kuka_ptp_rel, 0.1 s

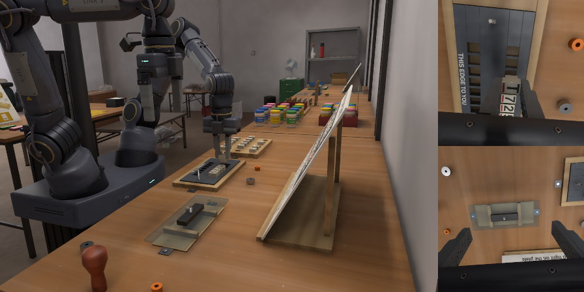R joints -8 11 8 86 -21 90 17, 422 -216 255, 0 0 -100, 0 100 0, 110. L joints -11 30 13 104 -30 58 -50, 431 98 64, 0 0 -100, 100 -1 0, 24. Torso joints 415. Base. Camera 798 -828 361, -37 89 -26, 93 37 -4

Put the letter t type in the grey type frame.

L: PTP_REL {A1 0.03, A2 0.50, A3 -0.24, A4 0.58, A5 -0.41, A6 -1.04, A7 0.41}
L: GRIP(12.9)
